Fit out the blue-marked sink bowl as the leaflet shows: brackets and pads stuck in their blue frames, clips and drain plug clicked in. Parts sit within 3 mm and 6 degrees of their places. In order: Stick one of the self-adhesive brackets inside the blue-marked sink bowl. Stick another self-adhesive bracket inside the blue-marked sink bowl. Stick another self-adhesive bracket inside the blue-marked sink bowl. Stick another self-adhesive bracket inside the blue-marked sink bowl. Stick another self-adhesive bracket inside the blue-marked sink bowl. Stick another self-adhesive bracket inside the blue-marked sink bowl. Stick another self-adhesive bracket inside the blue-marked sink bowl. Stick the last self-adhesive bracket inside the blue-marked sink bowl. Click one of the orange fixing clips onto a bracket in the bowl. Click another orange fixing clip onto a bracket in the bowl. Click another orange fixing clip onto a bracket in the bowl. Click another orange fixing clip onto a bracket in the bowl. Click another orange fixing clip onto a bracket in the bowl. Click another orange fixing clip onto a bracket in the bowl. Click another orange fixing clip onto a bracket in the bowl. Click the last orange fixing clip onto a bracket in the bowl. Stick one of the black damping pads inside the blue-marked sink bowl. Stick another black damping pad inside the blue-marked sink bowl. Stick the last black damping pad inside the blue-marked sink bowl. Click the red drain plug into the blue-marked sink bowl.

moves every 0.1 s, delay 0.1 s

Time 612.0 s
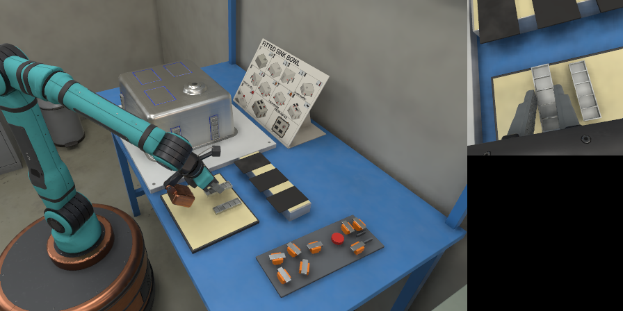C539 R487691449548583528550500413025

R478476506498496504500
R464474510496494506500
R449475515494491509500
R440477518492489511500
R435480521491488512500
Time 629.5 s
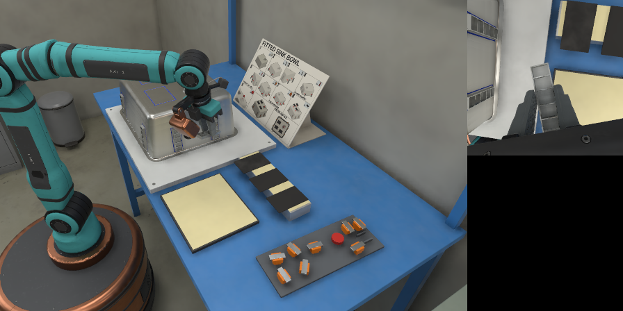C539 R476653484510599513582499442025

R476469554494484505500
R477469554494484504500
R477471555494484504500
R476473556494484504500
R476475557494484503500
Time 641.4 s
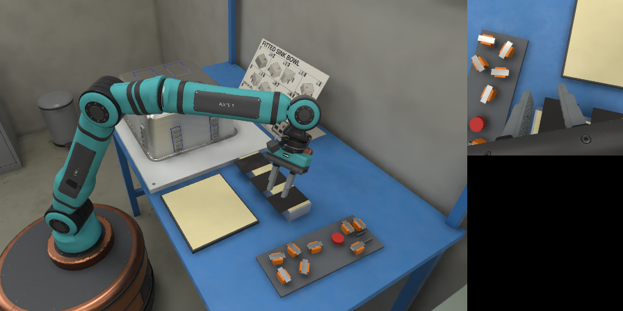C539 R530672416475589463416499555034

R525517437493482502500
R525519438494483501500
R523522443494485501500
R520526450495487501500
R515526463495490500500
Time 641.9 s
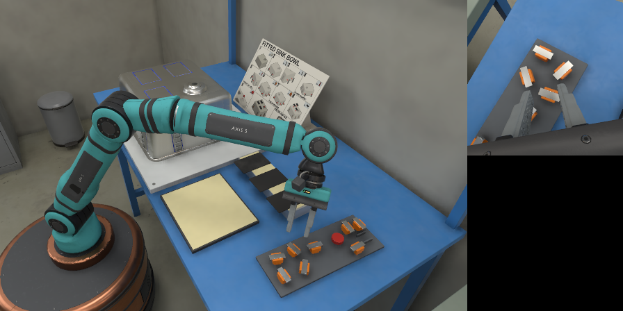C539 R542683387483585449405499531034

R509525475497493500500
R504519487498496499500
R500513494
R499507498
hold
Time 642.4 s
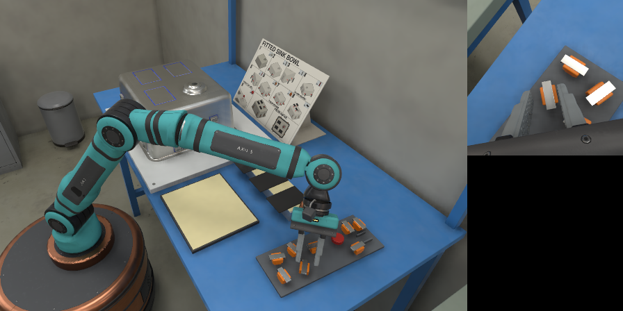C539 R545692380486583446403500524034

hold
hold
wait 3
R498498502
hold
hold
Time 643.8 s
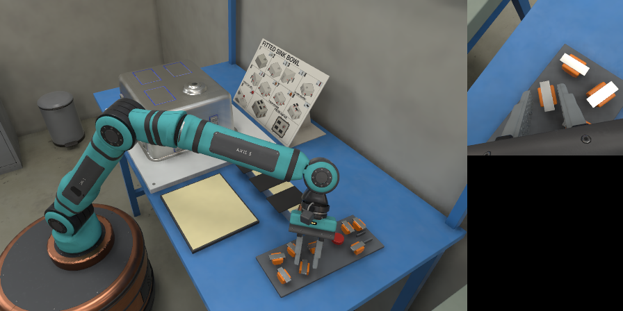C539 R544695379486583446403500524034

R499506500
R499504500
R498501500
hold
hold
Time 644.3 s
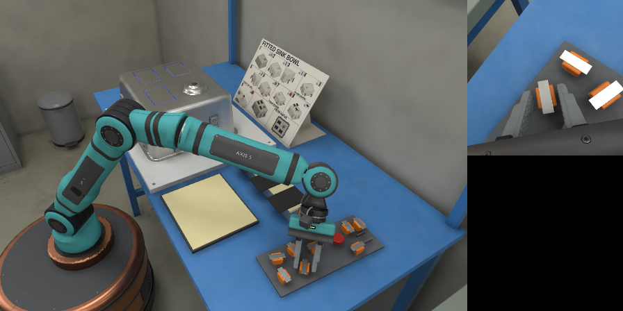C539 R544696379487583446403500524034

R499498500500500500466
hold
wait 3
R499495500
R499491500
R499485500
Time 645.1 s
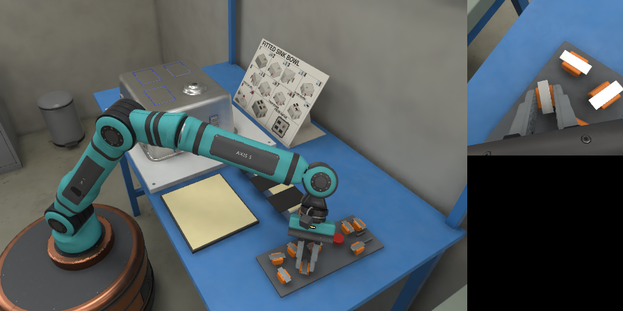C539 R544696379486583446403500524023

R498481500
R498481500
R498484500
hold
R499495500
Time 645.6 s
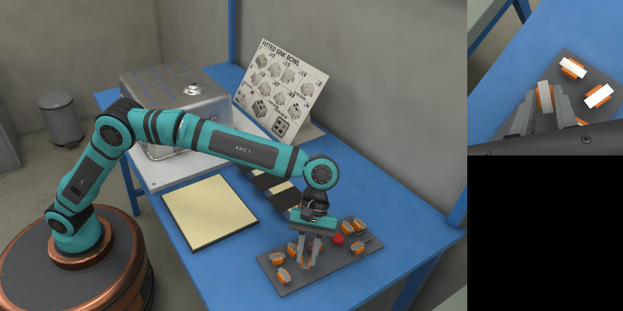C539 R544689379486583446403500524023

hold
hold
R497491501
R494484504501501500500
R484478513504503499500
R472478524508505498500
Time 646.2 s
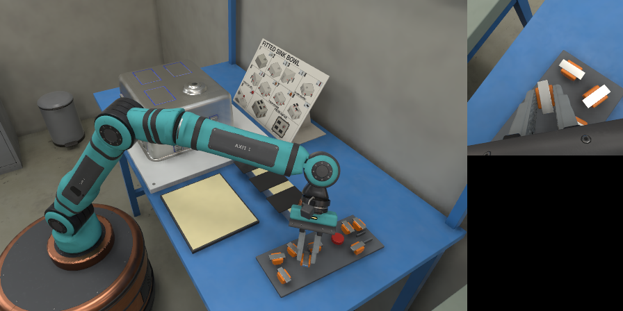C539 R543686380486583447403500525023

R458483533511506496500
R450489539514507495500
R446496541515508495500
R446501542515508495500
R447502542515508495500
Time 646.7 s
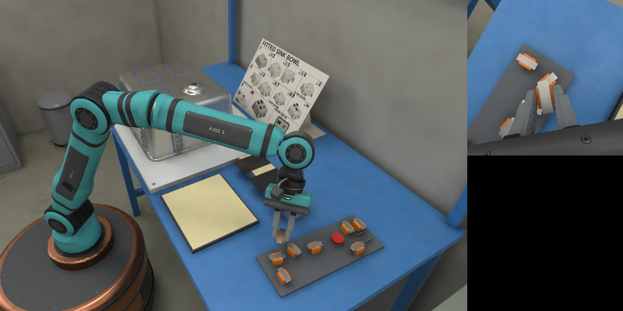C539 R522681397487593466407501536023

R447502542515508494500
R448501542515508493500
R448501542515508493500
R449501542515508493500
R449501542514508493500
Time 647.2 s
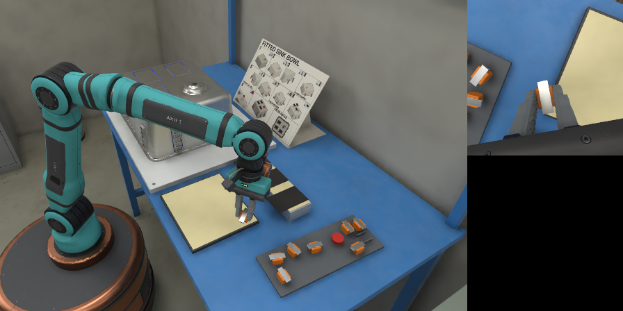C539 R499683416494599488412501547023

R449501543514508492500
R449501544514508492500
R449500544514508492500
R450499543513509491500
R450499542513508491500
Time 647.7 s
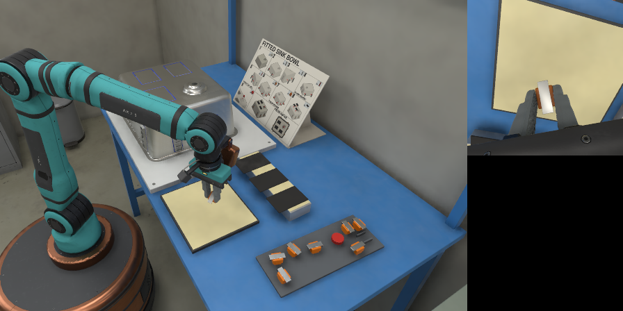C539 R479683433505600507417500556023

R450499541513508490500
R450499541512508491500
R449499541512508490500
R450499542511508490500
R450499542512508489500
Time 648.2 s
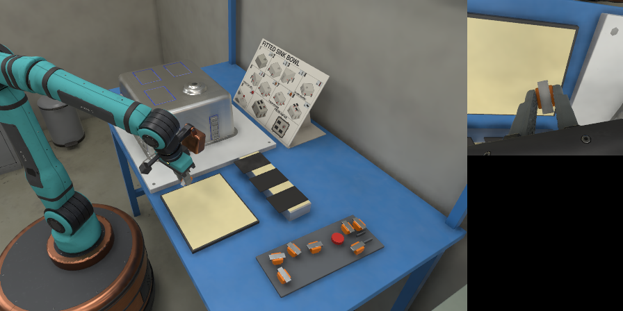C539 R457684452522595523426501567023

R451498542511508489500
R451498542511508489500
R451499541510508489500
R452500540510508489500
R451500539510507488500
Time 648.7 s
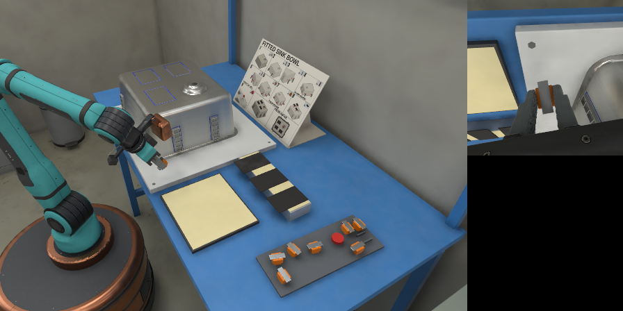C539 R433684473543584535436501577023

R451498539510507488500
R450497541510508487500
R453497541509508488500
R462498538508507489500
R473499535507505490500
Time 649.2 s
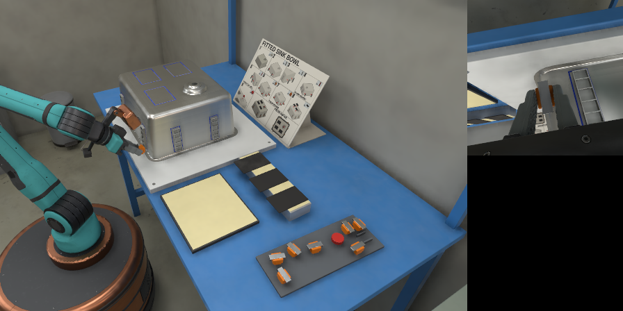C539 R413683489560570539445501583023

R488499529505504492500
R500500523503503495500
R509500516502501497500
R512501510
R509500506
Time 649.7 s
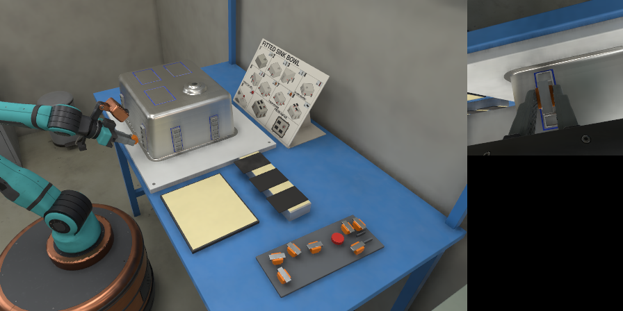C539 R410683500568561540449501586023

R505500502500500500500
R502499500
hold
hold
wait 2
R502500499
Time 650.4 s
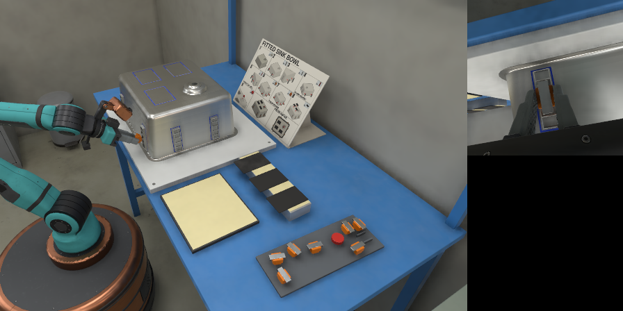C539 R412683501568561540449501586023

R503501498
hold
hold
hold
R501500500
R502500500
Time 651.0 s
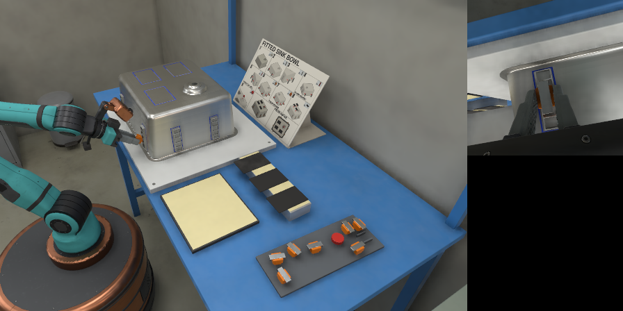C539 R412683501568561540449501586023

hold
R502499500
hold
hold
R501500499
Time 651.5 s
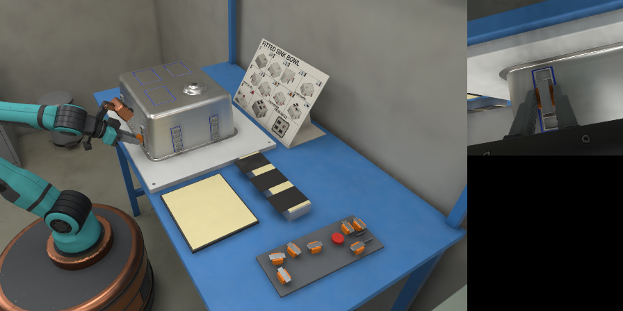C539 R413683501568561540449501586023

hold
hold
R501500500500500500506
hold
R503500501
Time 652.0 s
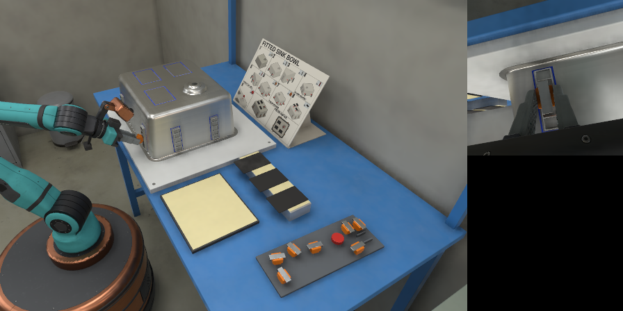C539 R413684501569561540449501586023

R504500502
R506500502
R505500502
R505500502
R504500502
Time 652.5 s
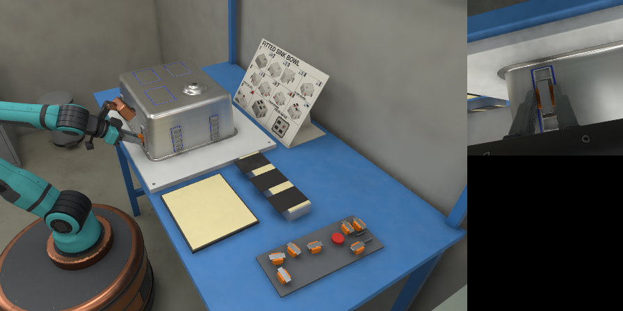C539 R414684502569561539450501586023

hold
hold
hold
R502500501501500500514
R502500501501500500513
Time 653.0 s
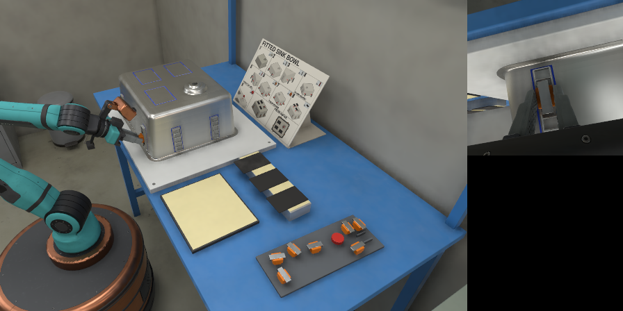C539 R415684503568561539450501586024

hold
hold
R500500499
R498500497
R494499495
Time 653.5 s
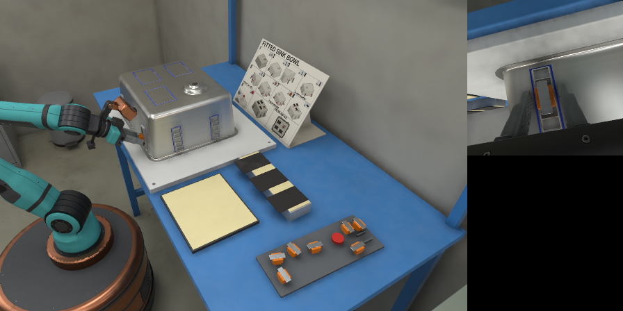C539 R415684503568561540449500586036

R489499493
R486499492
R487499491
R490499492
R495499495
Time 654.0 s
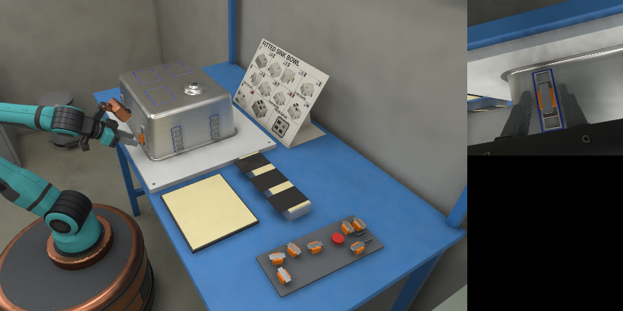C539 R410683500569561540449500586036

R498500497
hold
hold
hold
R498495495499499501503
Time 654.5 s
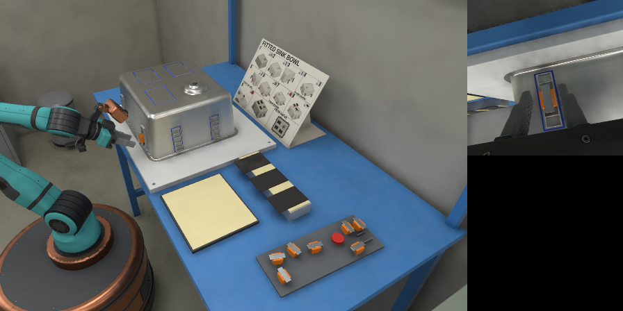C539 R409683499568561540449500586036

R496491491
R501488483497496504495
R509490477496493507500
R522493468493489510500
R533497463492487512500
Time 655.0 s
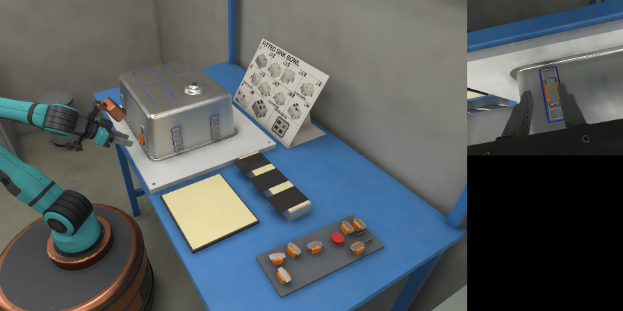C539 R410679492561567542443501582034

R540499460490485513500
R544501458489484514500
R544501457488484513500
R544501455488484512500
R544501455488484511500
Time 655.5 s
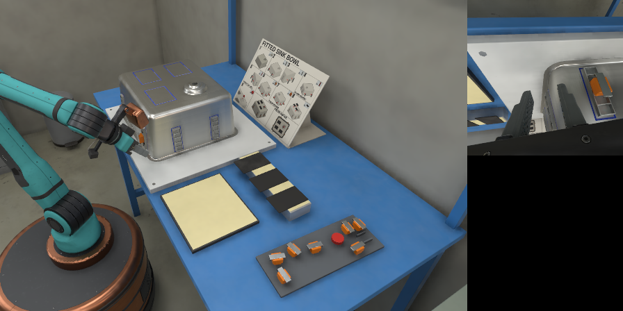C539 R427679475539582541427501568034

R545501454487483510500
R546502453487483509500
R545501452486483508500
R544501450486483508500
R542500450485483507500
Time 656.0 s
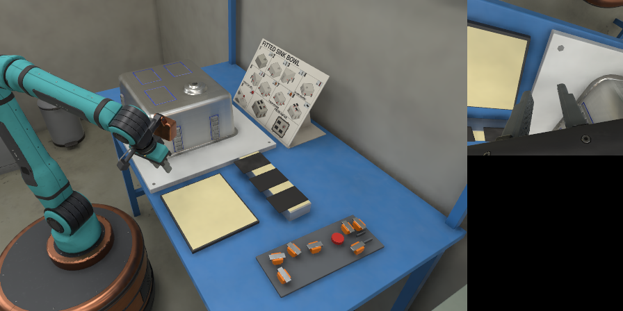C539 R449680452514595529410500544034

R543501450485483506500
R543501451484484505500
R544501451484484504500
R545501450484484503500
R546501450484483502500
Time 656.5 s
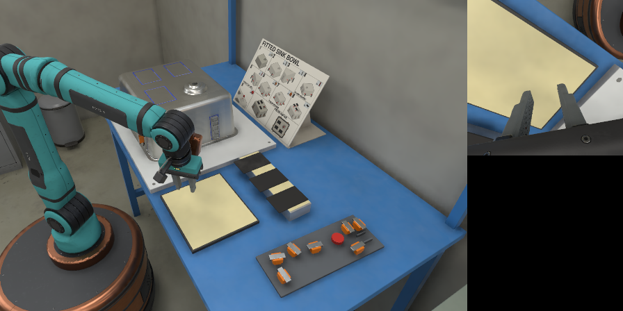C539 R470681430501600508402500519034

R548500451483483502500
R549499452483483501500
R550497453483483500500
R550496453483483498500
R550496453483483497500
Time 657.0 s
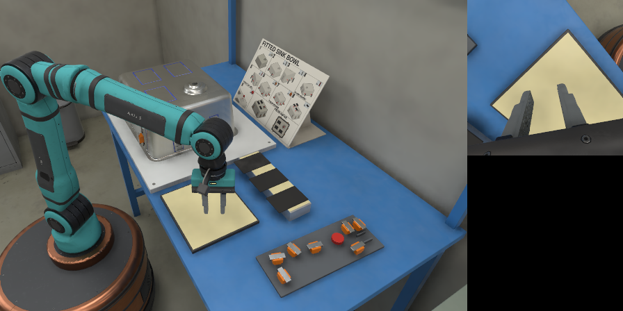C539 R490682410500599486400499495034

R551496454483484496500
R552495455483484496500
R552496456483483495500
R551498457483483494500
R548503458485484494500
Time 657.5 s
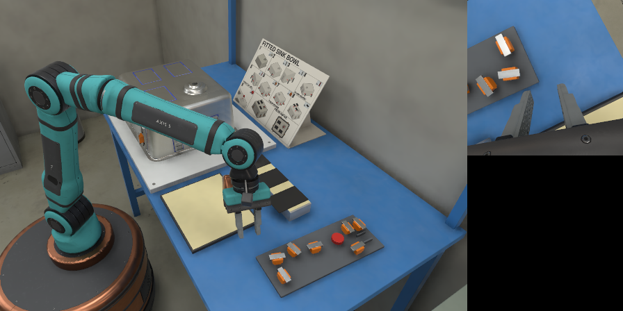C539 R516681388513591461406499467034

R544509460486486494500
R535516466490489494500
R523522475493492495500
R512521485
R505517493498498498500
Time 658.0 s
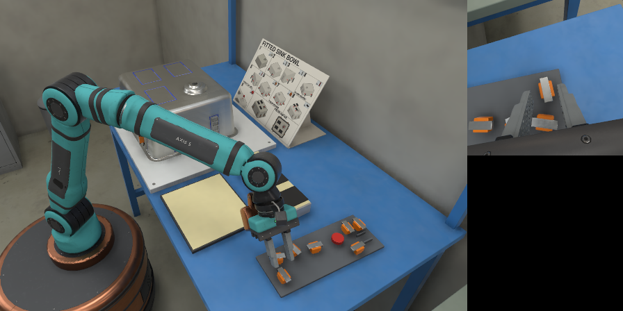C539 R531688375525584452412499453034

R501509497
hold
hold
hold
hold
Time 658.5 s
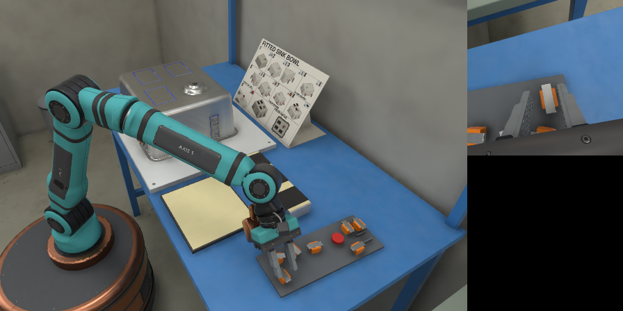C539 R532691373527583451412500452034

hold
hold
R497497501
hold
R497497501
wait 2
R499503500
R499508500
R499512500
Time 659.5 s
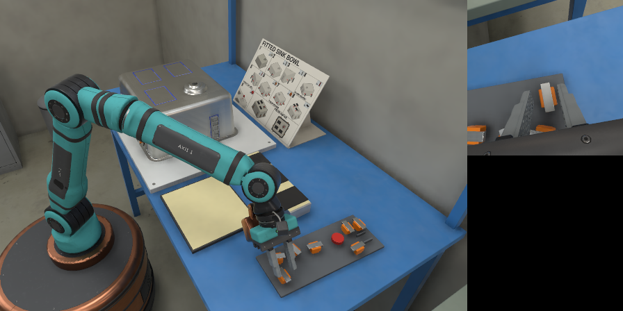C539 R531692374527583451412500452034

R498512500
R498508500
R499505500
R499502500
hold
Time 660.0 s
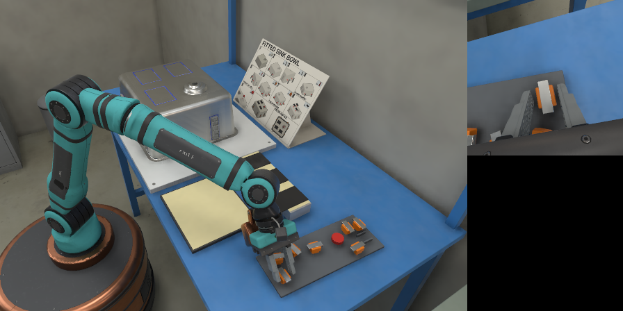C539 R531697374527583451412500452034

hold
R499498500500500500466
hold
hold
hold
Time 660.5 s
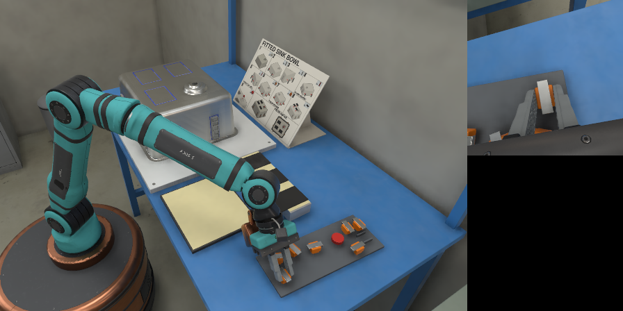C539 R531697374527583451412500452023

R498497500
R498493501
R498488500
R499483500
R499481499
R499482499
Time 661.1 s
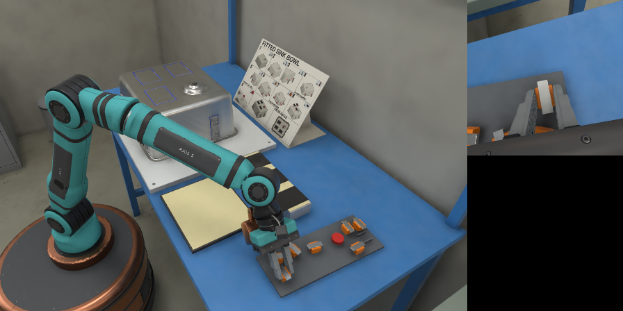C539 R531692374527583451412500452023

R498487499
hold
hold
hold
R497491502500501500500
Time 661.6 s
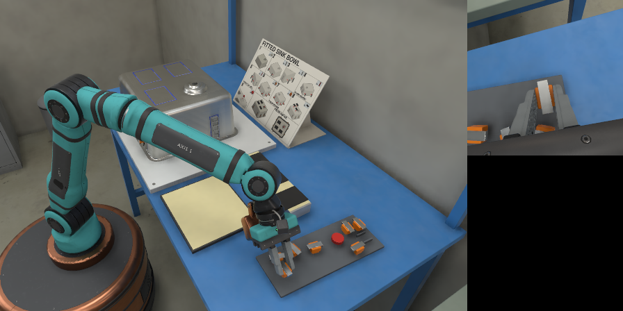C539 R531689373527583451412500452023

R493484506
R483477515501504500500
R472475524502507501500
R462478534503510501500
R456481541503512502500
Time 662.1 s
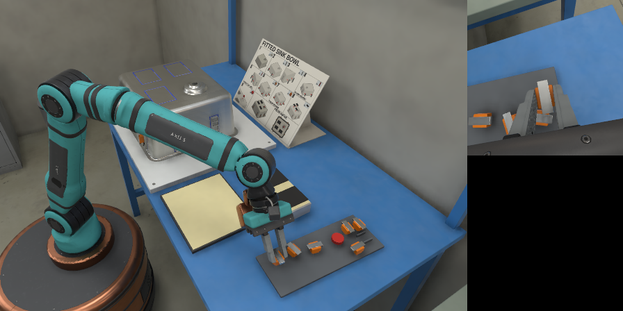C539 R523681381523584451409500459023

R452486546504512502500
R451487548505513502500
R450488547505513502500
R449488547506513502500
R449489546506513502500
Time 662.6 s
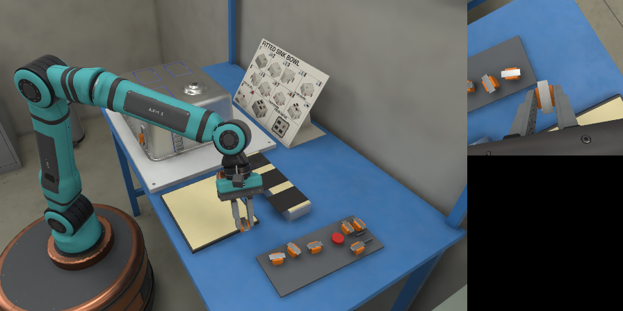C539 R502676401511587452403500477023

R448489545507514501500
R448490544507514501500
R448489543507514501500
R447488542507513501500
R447488542508514500500
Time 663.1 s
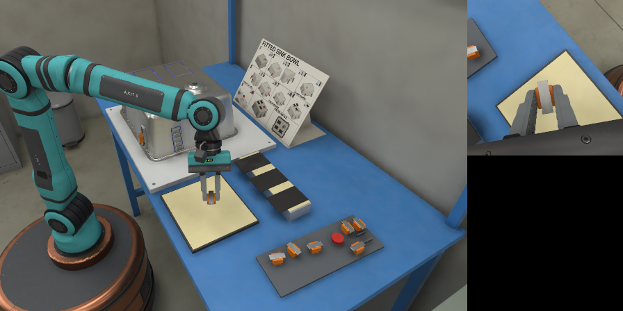C539 R479671421501592460400500498023

R447488543508514500500
R448488544508514500500
R449488546509513500500
R450488546509514499500
R452488547509514499500
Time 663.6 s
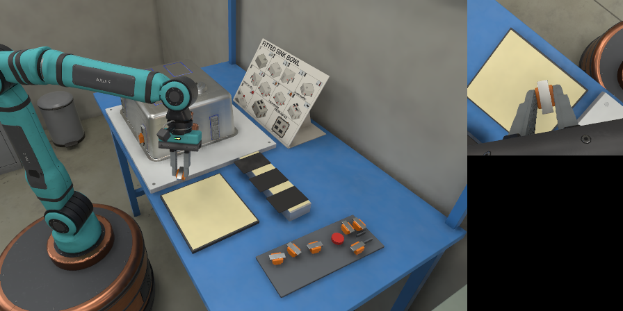C539 R456666440495596471402500518023

R455489548509514498500
R456490550509513498500
R455492551509513497500
R455495553509513497500
R457497554509513497500
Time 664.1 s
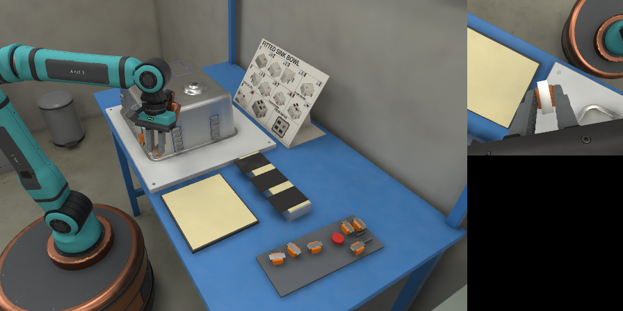C539 R436663462494599484408501538023

R459499555509512497500
R460500556509512496500
R461501557509512496500
R462501558509512495500
R464503558509512495500
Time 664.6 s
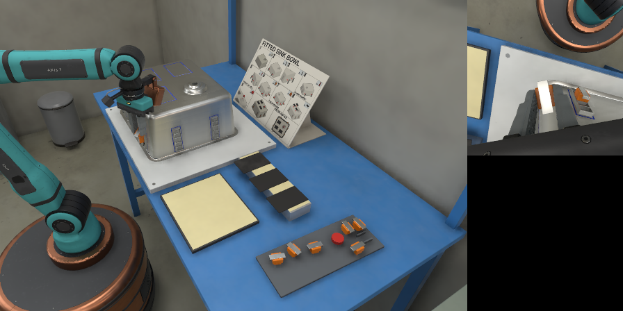C539 R417663490500600498418501557023

R464505557510512494500
R466506556510511493500
R467507555511511492500
R470508551511510492500
R471509546511509492500
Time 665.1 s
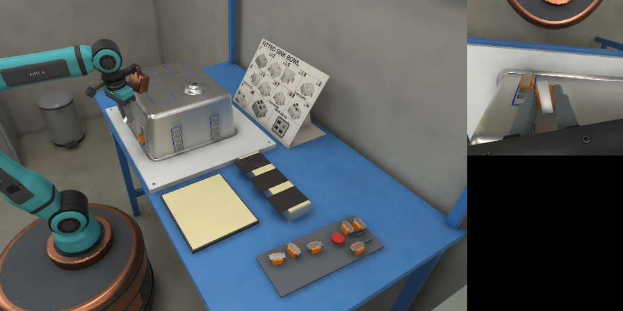C539 R402666514512599510429501570023

R474509542510507492500
R476509538509507491500
R478509534509506491500
R479509531509506491500
R480509529509505491500
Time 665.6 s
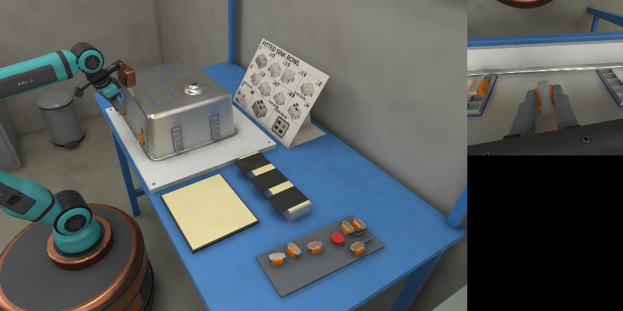C539 R393670528525595520436501577023

R481509526509505491500
R481509524508504491500
R482509523508504491500
R483510523508504490500
R484511522508504490500
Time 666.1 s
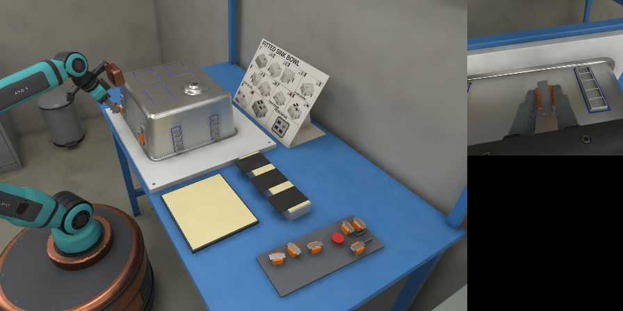C539 R384675540542586529443501582023

R484511522508503489500
R484510521508503489500
R484509520508503489500
R486510522509503488500
R488511524509503486500
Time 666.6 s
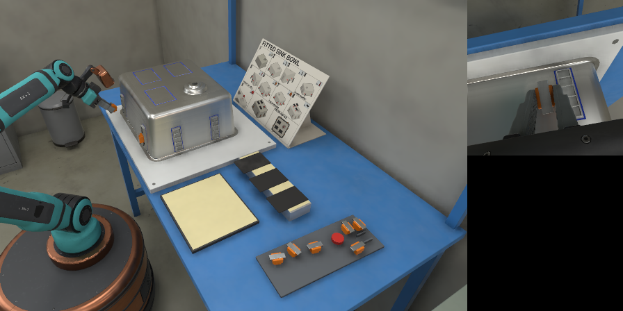C539 R378679547557575535447501585023

R495511525509503487500
R503510524507502489500
R508507519504501493500
R510505512
R507501506
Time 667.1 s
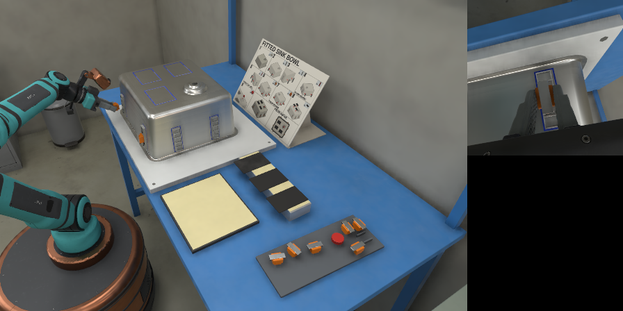C539 R379683557568562540449501586023

R504500502501500500500
R500499501
hold
hold
hold
hold
